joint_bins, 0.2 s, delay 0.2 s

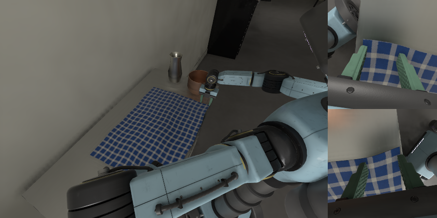R joints 72 -1 -89 47 -104 78 -86, 538 -4 32, 0 0 -100, -71 -71 0, 50. L joints 22 113 -88 137 47 -33 4, 99 450 30, 0 0 -100, 71 71 0, 50. Torso joints 409. Camera -74 482 743, 65 -20 -73, -30 -96 -1

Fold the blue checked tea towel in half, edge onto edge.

128 128 128 128 128 128 128 116 128 127 127 128 127 128 129 116 128
